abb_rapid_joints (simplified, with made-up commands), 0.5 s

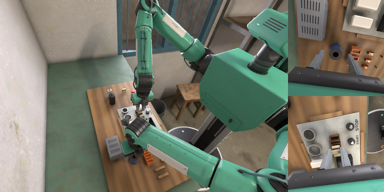R joints -46 137 32 128 102 -53 -17, 452 -253 82, 0 0 -100, -99 14 0, 23. L joints 101 8 -110 82 -76 74 -28, 604 -45 76, 0 0 -100, -99 14 0, 64. Torso joints 555. Base. Camera 764 166 725, -43 -55 -71, -85 52 11
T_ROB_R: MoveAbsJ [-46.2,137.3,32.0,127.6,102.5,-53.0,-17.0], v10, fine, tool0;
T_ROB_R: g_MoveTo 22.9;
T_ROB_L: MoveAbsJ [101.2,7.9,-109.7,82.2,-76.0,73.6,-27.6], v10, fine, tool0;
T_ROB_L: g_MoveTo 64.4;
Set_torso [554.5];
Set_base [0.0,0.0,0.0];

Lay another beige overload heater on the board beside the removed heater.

T_ROB_R: MoveAbsJ [-40.7,127.7,26.2,126.5,102.0,-57.6,-27.2], v150, fine, tool0;
T_ROB_R: g_MoveTo 16.9;
T_ROB_L: MoveAbsJ [101.4,4.2,-108.8,82.5,-75.8,73.9,-23.5], v100, fine, tool0;
Set_base [0.1,0.0,0.0];
